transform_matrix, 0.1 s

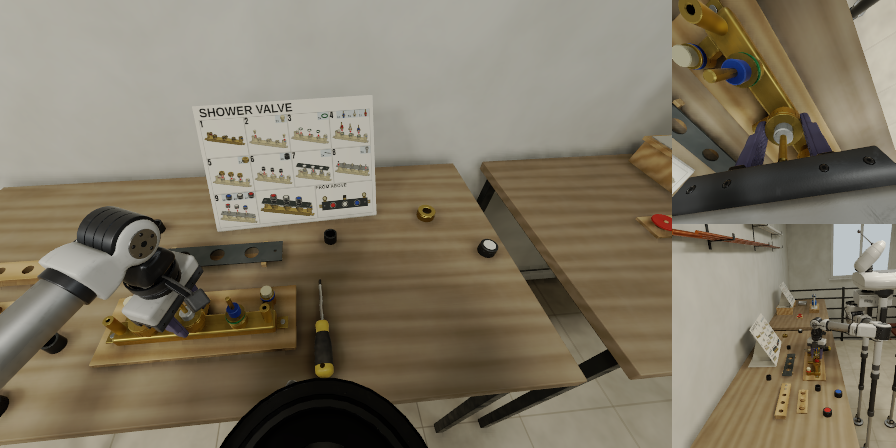R 510 231 69, 1 -1 -100, -94 35 -1, 45. Base. Head -6 47. Camera 249 -8 565, 68 -7 -73, -10 -100 0
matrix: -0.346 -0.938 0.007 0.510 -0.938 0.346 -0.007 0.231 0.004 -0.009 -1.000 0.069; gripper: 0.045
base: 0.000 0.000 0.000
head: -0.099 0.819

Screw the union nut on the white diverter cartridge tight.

matrix: -0.666 -0.746 0.004 0.510 -0.746 0.666 -0.009 0.231 0.004 -0.009 -1.000 0.069; gripper: 0.035
